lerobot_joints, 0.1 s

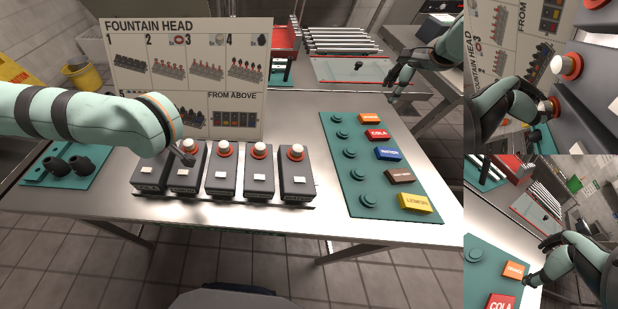R joints 100 78 -75 83 95 -76 70, 678 -371 116, 0 0 -100, 96 -26 0, 59, tips 13 3 105, 18 75 105, 4 75 105. L joints 102 68 -77 134 108 -139 127, 490 223 83, 1 53 -85, -100 -1 -1, 17, tips 13 -22 104, 17 -52 105, 4 -52 105. Torso joints 131. Base. Head 5 37. Camera 225 7 406, 59 7 -80, 9 -100 -3
{"right_j1.pos": 99.7, "right_j2.pos": 78.1, "right_j3.pos": -75.5, "right_j4.pos": 82.5, "right_j5.pos": 95.4, "right_j6.pos": -76.4, "right_j7.pos": 69.7, "right_grip.pos": 73, "right_thumb_x.pos": 12.7, "right_thumb_y.pos": 3.3, "right_thumb_z.pos": 104.8, "right_index_x.pos": 18.1, "right_index_y.pos": 75.1, "right_index_z.pos": 105.5, "right_middle_x.pos": 3.8, "right_middle_y.pos": 75.0, "right_middle_z.pos": 105.3, "left_j1.pos": 102.0, "left_j2.pos": 67.7, "left_j3.pos": -77.4, "left_j4.pos": 133.7, "left_j5.pos": 107.5, "left_j6.pos": -138.7, "left_j7.pos": 126.6, "left_grip.pos": 22, "left_thumb_x.pos": 12.7, "left_thumb_y.pos": -22.0, "left_thumb_z.pos": 104.4, "left_index_x.pos": 17.5, "left_index_y.pos": -52.3, "left_index_z.pos": 105.0, "left_middle_x.pos": 3.5, "left_middle_y.pos": -51.7, "left_middle_z.pos": 105.2, "t1.pos": 130.9, "forward.pos": 0.0, "left.pos": 0.0, "turn_left.pos": 0.0, "pan.pos": 5.2, "tilt.pos": 37.1}

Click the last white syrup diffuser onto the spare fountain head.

{"right_j1.pos": 99.7, "right_j2.pos": 77.9, "right_j3.pos": -75.5, "right_j4.pos": 82.3, "right_j5.pos": 95.4, "right_j6.pos": -76.5, "right_j7.pos": 69.6, "right_grip.pos": 74, "right_thumb_x.pos": 12.8, "right_thumb_y.pos": 3.0, "right_thumb_z.pos": 104.7, "right_index_x.pos": 18.0, "right_index_y.pos": 75.3, "right_index_z.pos": 105.5, "right_middle_x.pos": 3.8, "right_middle_y.pos": 74.9, "right_middle_z.pos": 105.3, "left_j1.pos": 101.2, "left_j2.pos": 67.6, "left_j3.pos": -77.4, "left_j4.pos": 133.6, "left_j5.pos": 106.5, "left_j6.pos": -138.4, "left_j7.pos": 126.4, "left_grip.pos": 3, "left_thumb_x.pos": 15.0, "left_thumb_y.pos": -44.7, "left_thumb_z.pos": 96.5, "left_index_x.pos": 16.5, "left_index_y.pos": -38.3, "left_index_z.pos": 100.0, "left_middle_x.pos": 3.5, "left_middle_y.pos": -42.6, "left_middle_z.pos": 101.3, "t1.pos": 130.7, "forward.pos": 0.1, "left.pos": -0.2, "turn_left.pos": 0.0, "pan.pos": 5.1, "tilt.pos": 37.1}
